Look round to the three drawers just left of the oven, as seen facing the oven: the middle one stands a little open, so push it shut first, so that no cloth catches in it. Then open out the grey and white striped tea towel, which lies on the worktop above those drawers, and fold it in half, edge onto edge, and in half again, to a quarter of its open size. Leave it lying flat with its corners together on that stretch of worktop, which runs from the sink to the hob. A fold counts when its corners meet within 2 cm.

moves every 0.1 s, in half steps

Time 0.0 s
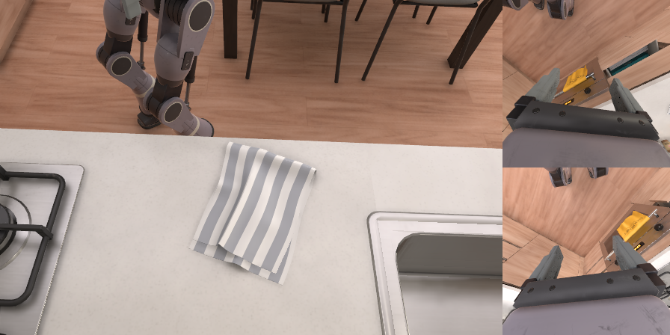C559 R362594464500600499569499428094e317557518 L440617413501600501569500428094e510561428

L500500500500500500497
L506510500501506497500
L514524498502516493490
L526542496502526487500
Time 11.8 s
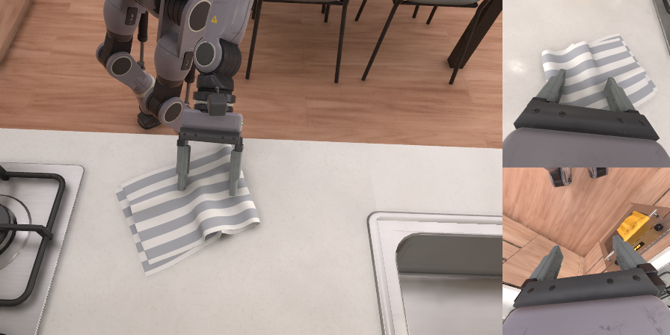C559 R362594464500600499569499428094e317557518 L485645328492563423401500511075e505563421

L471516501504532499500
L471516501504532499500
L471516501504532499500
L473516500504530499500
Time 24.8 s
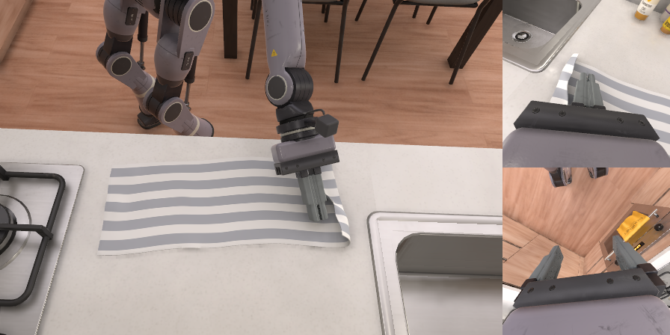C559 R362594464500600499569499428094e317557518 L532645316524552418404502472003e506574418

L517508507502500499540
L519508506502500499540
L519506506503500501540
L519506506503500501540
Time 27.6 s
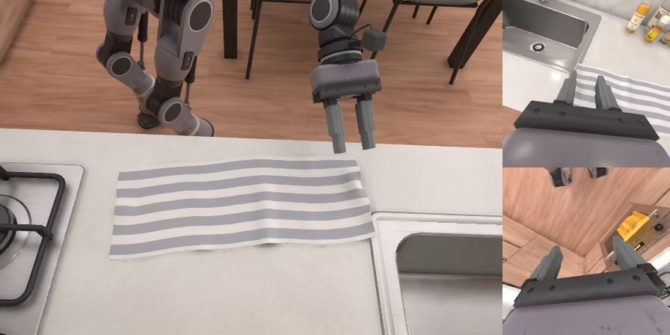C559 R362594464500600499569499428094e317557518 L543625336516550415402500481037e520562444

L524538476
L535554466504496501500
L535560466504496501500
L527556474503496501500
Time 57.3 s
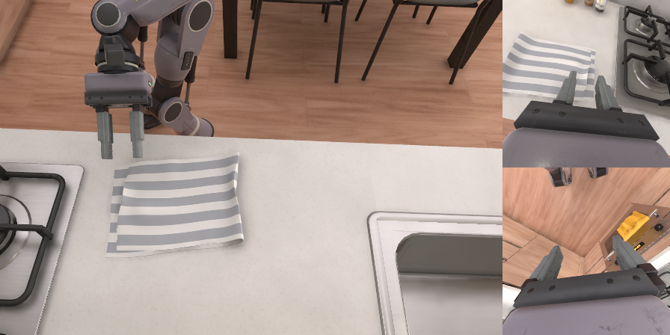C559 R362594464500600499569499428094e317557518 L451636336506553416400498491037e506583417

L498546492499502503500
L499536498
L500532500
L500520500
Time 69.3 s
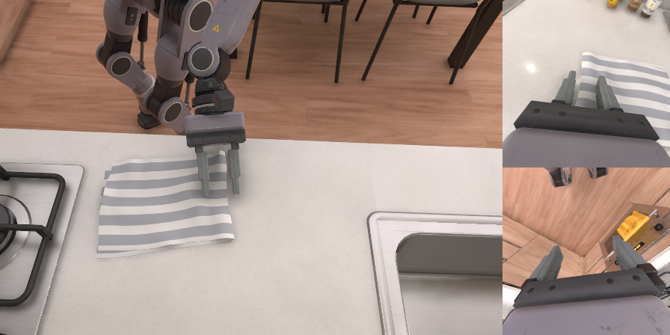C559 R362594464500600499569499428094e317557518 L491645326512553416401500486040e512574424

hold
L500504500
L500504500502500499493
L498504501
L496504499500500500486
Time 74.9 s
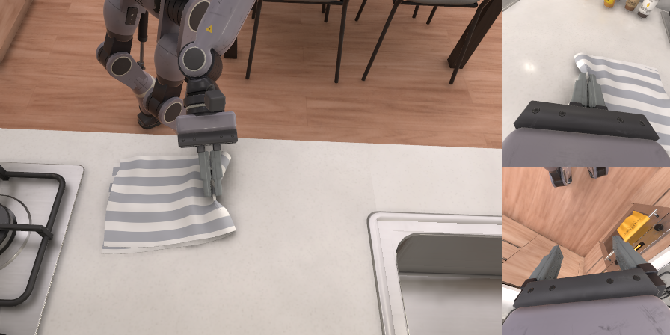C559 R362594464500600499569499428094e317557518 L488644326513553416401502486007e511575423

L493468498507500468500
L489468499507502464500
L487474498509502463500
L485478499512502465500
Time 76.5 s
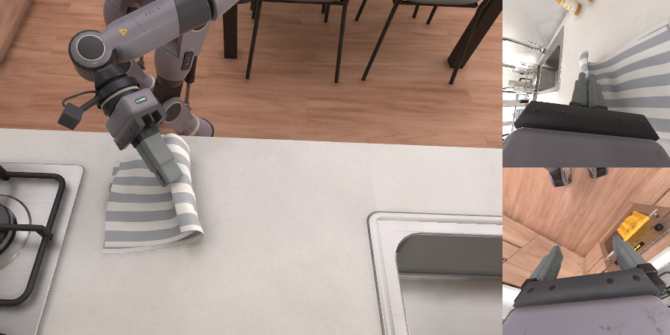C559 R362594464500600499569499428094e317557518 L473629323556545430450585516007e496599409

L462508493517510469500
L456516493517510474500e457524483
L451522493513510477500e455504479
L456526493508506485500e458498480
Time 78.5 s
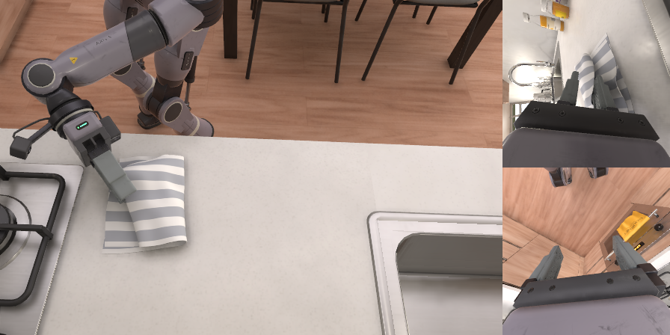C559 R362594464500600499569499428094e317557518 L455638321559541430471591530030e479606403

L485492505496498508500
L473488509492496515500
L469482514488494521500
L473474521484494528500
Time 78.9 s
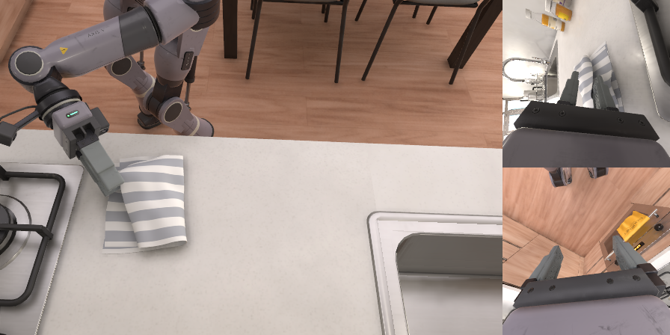C559 R362594464500600499569499428094e317557518 L449634323556544429459589522030e478606403

L485470526482494535500
L498468528480496542500
L506466532477496547503
L510466532477498547500
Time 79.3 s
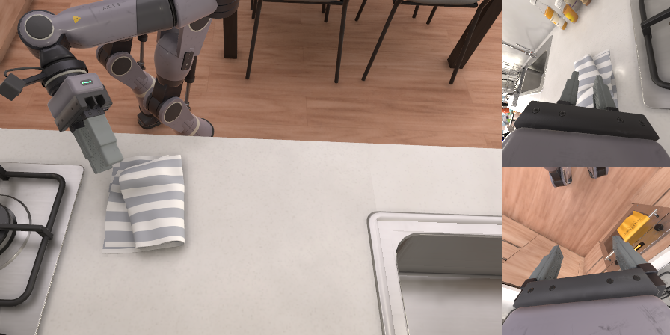C559 R362594464500600499569499428094e317557518 L449627330543548424433573508030e487602405

L512468530479498547512
L517472526482498548500
L521474525482498550518
L526478523485498551500
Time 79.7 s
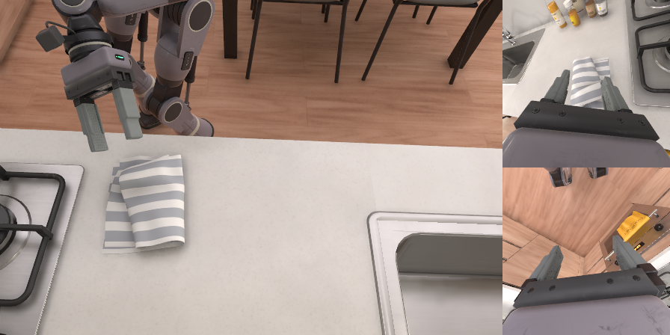C559 R362594464500600499569499428094e317557518 L453622336527550417411546499060e501592412

L530482520489498552523
L533488519491498551500
L533490517491498549511e544434559
L528492514494500540500e536452553
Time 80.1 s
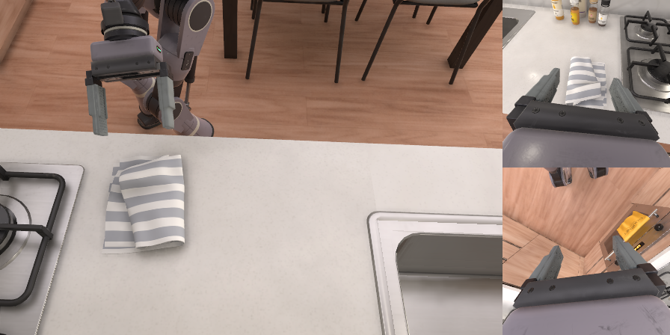C559 R362594464500600499569499428094e317557518 L460619340510550414401511495094e512576424

L522494510497500530500
L513498506499500517500
hold
L500500500
hold
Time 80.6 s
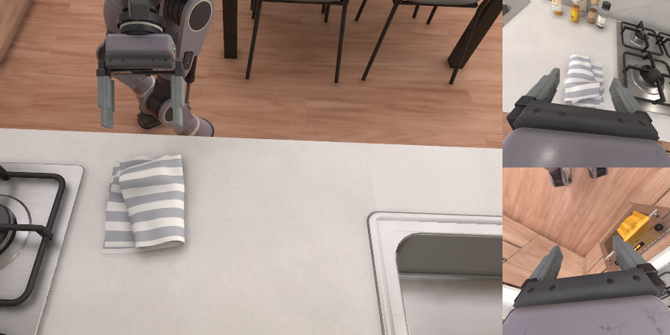C559 R362594464500600499569499428094e317557518 L462619341504550414400500495094e515571430

L501502496502498499485
L495514477511494501500
L490530457524488503470
L487538447531486505500
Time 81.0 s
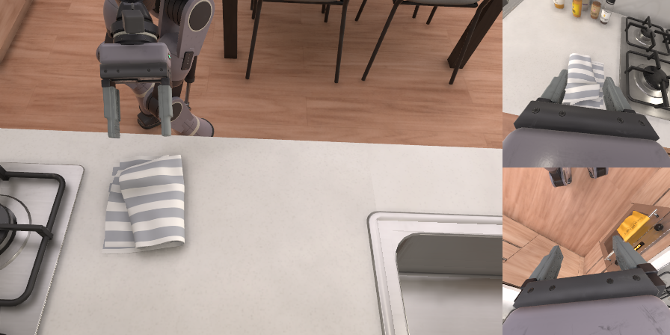C559 R362594464500600499569499428094e317557518 L461621336507558419400500491064e512576424

L487538447531486505484
L488536449530486503500
L489534453528486503500
L491522471518492503500
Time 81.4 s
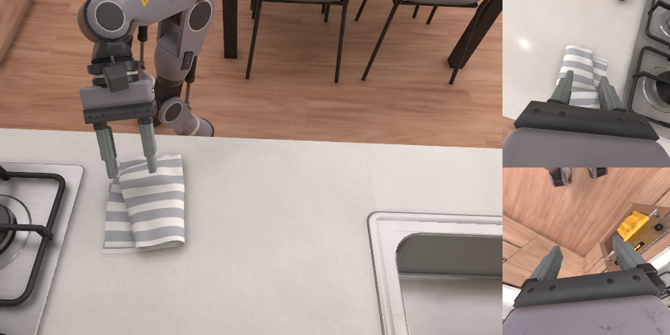C559 R362594464500600499569499428094e317557518 L458629325513575435402500481048e501590413

hold
L500498500500500500500
hold
hold
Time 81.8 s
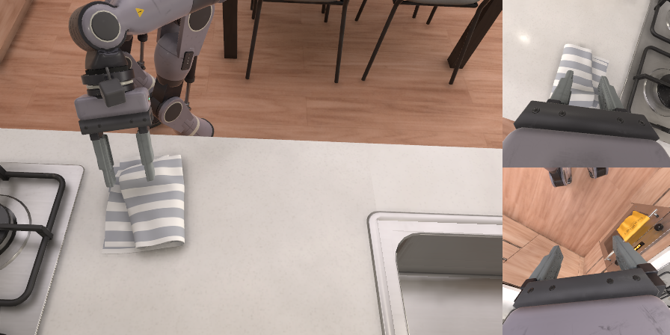C559 R362594464500600499569499428094e317557518 L457630324513577437402500480048e499592411

L501510496499496498500
L499522492499494498500
L496536487501492497500
L495542485501492497500
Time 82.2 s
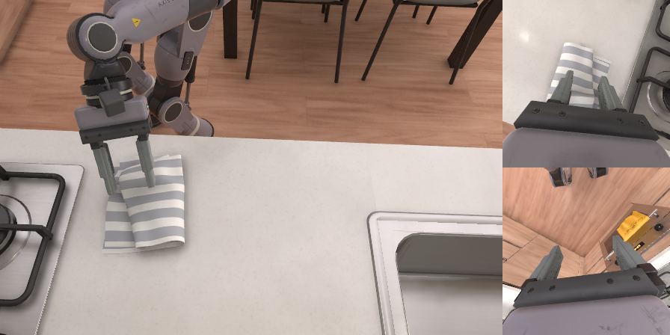C559 R362594464500600499569499428094e317557518 L457634322516577438403501476048e497595410

L496540489499492498500
L498534492
L499528496
L500524500
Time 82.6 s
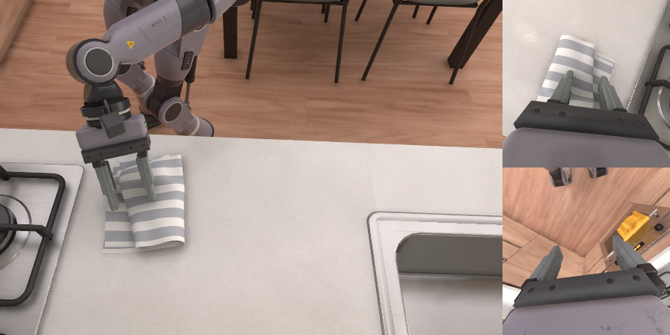C559 R362594464500600499569499428094e317557518 L457642320519576438404502473048e494598408

L501520502
L500514500
hold
L500502500500500500497
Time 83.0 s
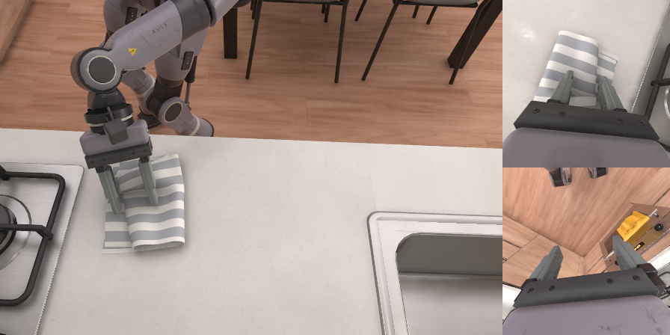C559 R362594464500600499569499428094e317557518 L457645320519576438404502473048e494599408

hold
hold
L500502500502500499496
hold
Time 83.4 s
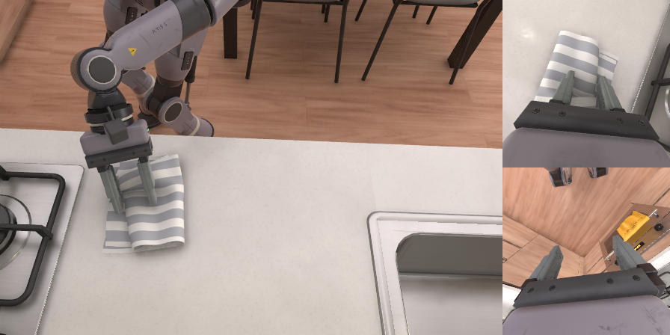C559 R362594464500600499569499428094e317557518 L457645320519577439404502473044e494599408

L498500501500500500503
hold
hold
hold
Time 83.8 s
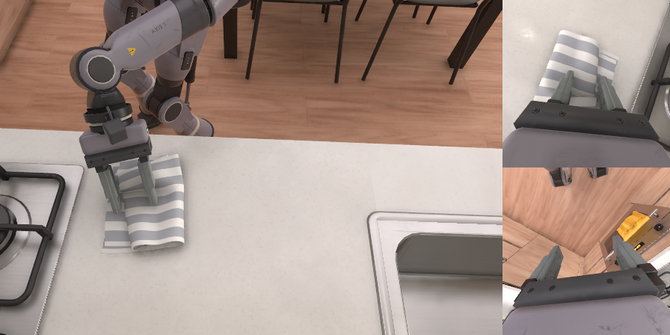C559 R362594464500600499569499428094e317557518 L456645320519576439404502473047e493599408

hold
L502502499500500500490
L502502499500500500490
L504500499500500500490
hold
L503502501500500500490
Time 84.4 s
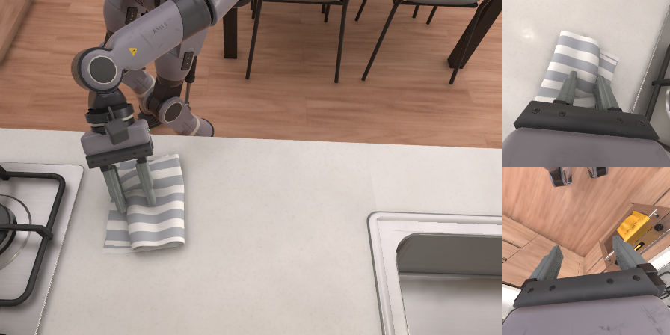C559 R362594464500600499569499428094e317557518 L457645320519576439404502473032e494599408

L503502501500500500490
L503500501500500500490
L503500501500500500490
L503502501500500500490
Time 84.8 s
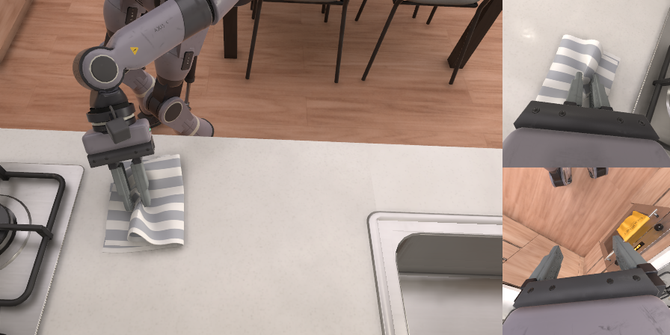C559 R362594464500600499569499428094e317557518 L457645321519576438404502473013e494598409

L502502499500500500491
L504500499500500500494
hold
L503500501500500500495
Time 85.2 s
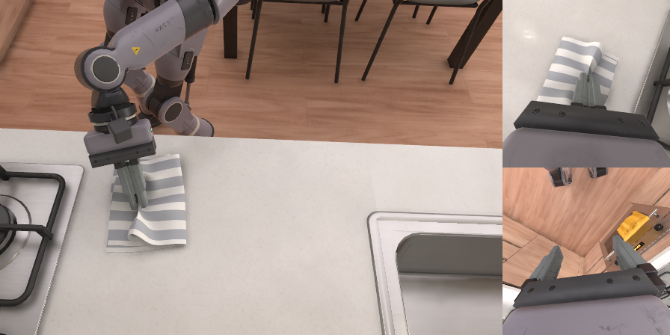C559 R362594464500600499569499428094e317557518 L458645321519576438404502473003e495598409

hold
hold
hold
L502494499500502500500
L502488499
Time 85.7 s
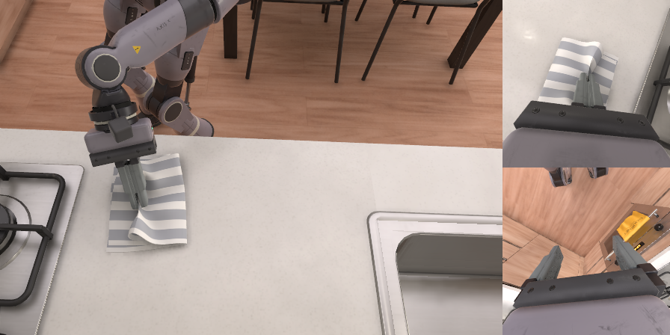C559 R362594464500600499569499428094e317557518 L458644321519576438404502473003e495598409

L501478497499506503500
L501472497497508503500
L502468499494508502500
L500470500494510502500
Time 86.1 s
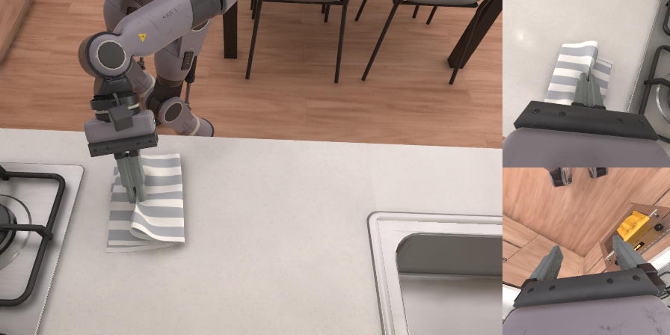C559 R362594464500600499569499428094e317557518 L458638321514575435402500478003e498595410

L499470498496510499500
L499470496495510497500
L497474497494510500500
L497480499496508499500
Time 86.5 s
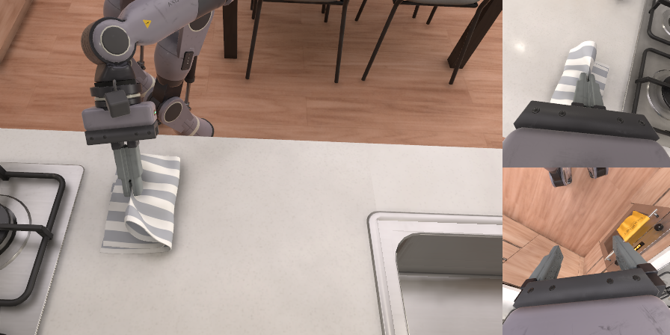C559 R362594464500600499569499428094e317557518 L458633320510572432401500486003e500592412

hold
L500496500
hold
hold
hold
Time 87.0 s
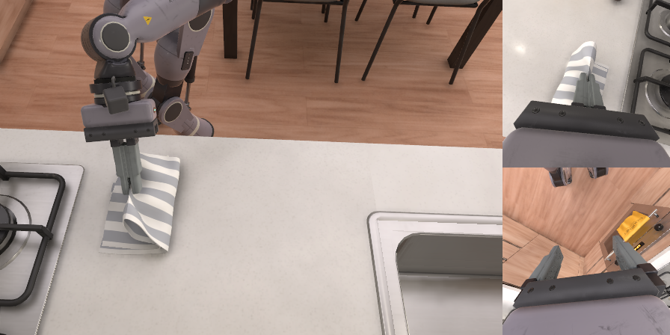C559 R362594464500600499569499428094e317557518 L458632320510572431401500486003e501592412

hold
hold
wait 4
Le502494499
hold
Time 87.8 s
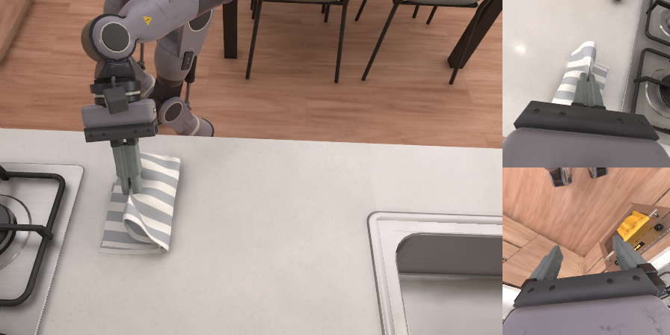C559 R362594464500600499569499428094e317557518 L458632320510572431401501486003e500591412

hold
Le502498499
L499500498e501496497
Re501500502 Le500486500
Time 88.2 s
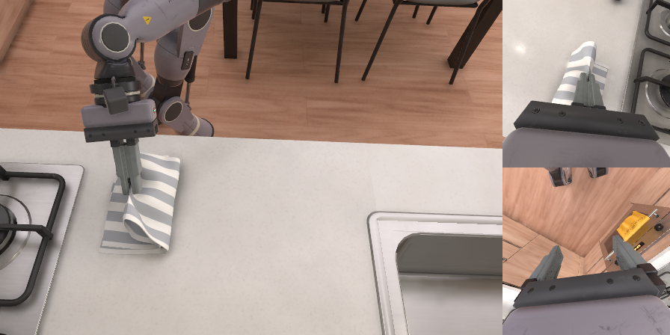C559 R362594464500600499569499428094e317557518 L458632320510572431401500486003e500590412

hold
hold
hold
hold
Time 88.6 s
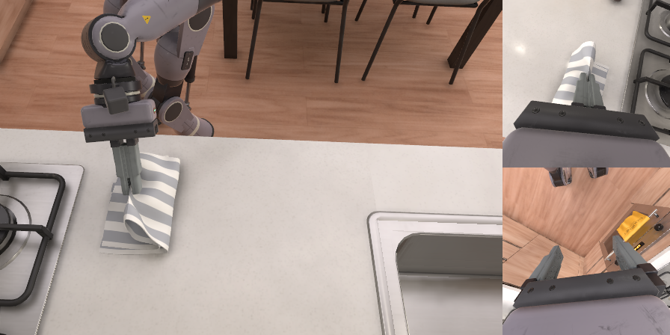C559 R362594464500600499569499428094e317557518 L458632320510572431401500486003e500589412

Re501500502 Le500490500
hold
hold
hold
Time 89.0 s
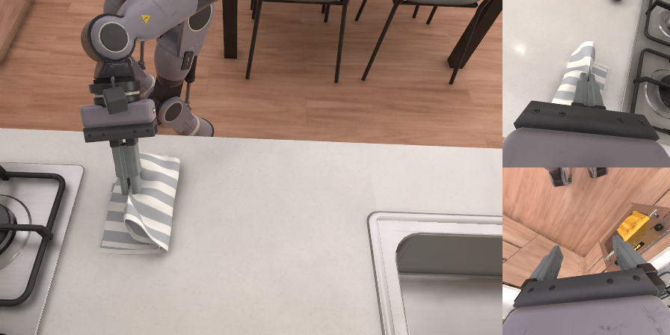C559 R362594464500600499569499428094e317557518 L458632320510572431401500486003e500588412

Re501500502 Le500490500
hold
hold
Le501496502
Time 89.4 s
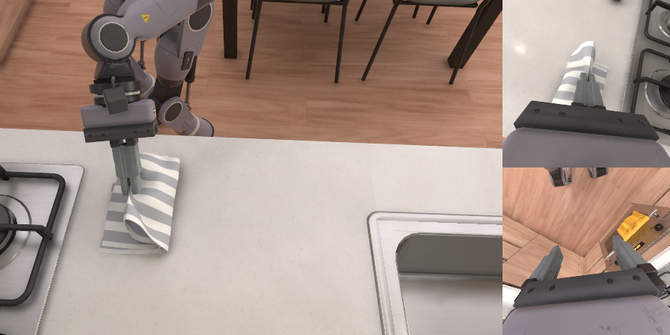C559 R362594464500600499569499428094e317557518 L458632320510572431401500486003e500587412

L500500500e501498502
Re501500502 Le500490500
hold
hold
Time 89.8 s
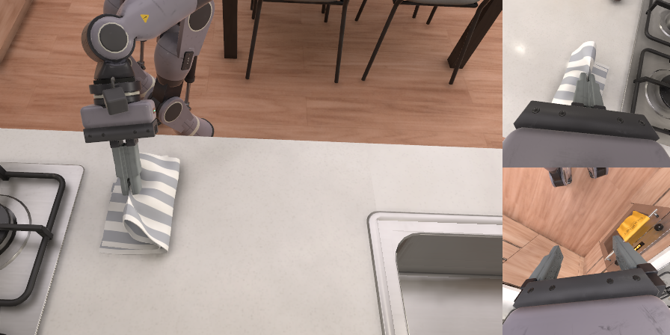C559 R362594464500600499569499428094e317557518 L458632320510572431401500486003e500585412

hold
hold
hold
hold
L496504499498504501500
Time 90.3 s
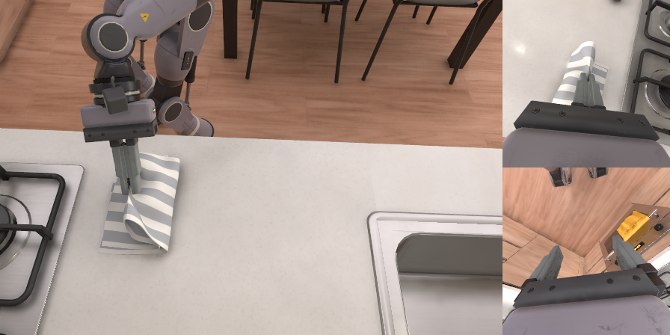C559 R362594464500600499569499428094e317557518 L458632320510572431401500486003e500585412

L491510499498506501500
L489518497497508499500
L484520497497510499500
L484522497498508501500
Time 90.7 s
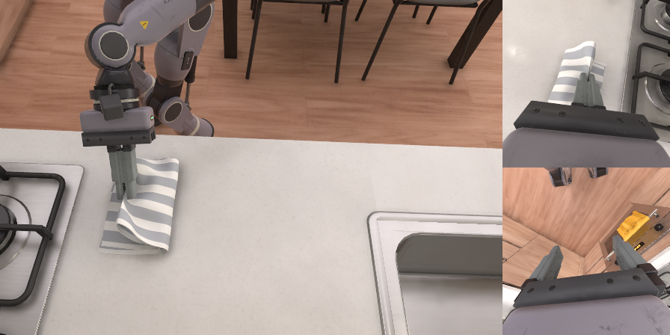C559 R362594464500600499569499428094e317557518 L455635319506571430400500492003e500585411

L487522498498508501500
L489520497498506501500
L489520499498504501500
L491516499498504501500
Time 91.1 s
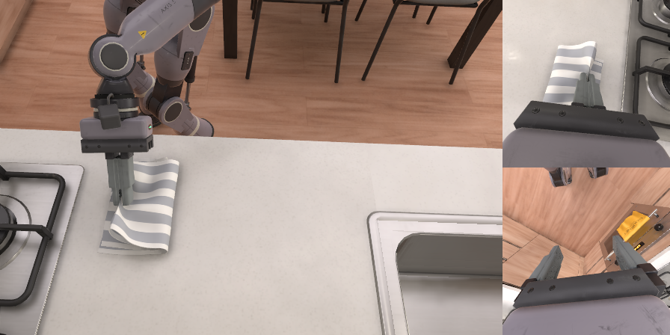C559 R362594464500600499569499428094e317557518 L453640319503570428400500496003e499585411

L494512500
L496506499
hold
L500500500
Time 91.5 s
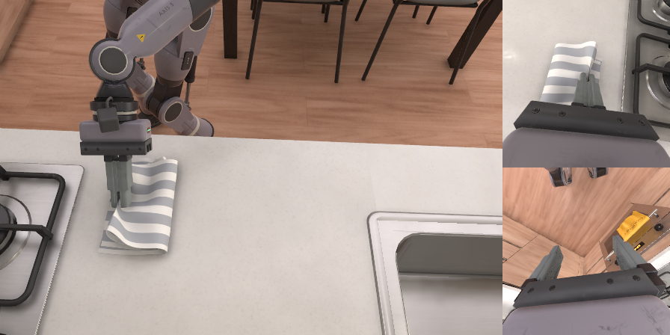C559 R362594464500600499569499428094e317557518 L452641319502570428400500497003e498585410

hold
hold
L498500501
L494502500e499504496
L489506499499500498510e496506493
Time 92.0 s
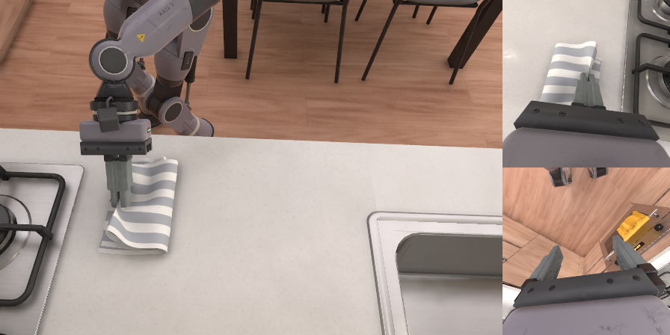C559 R362594464500600499569499428094e317557518 L452641319502570428400500497003e498586410

L491506499499500498506
L494500500500500500512
L494498500
L494498500500500500519
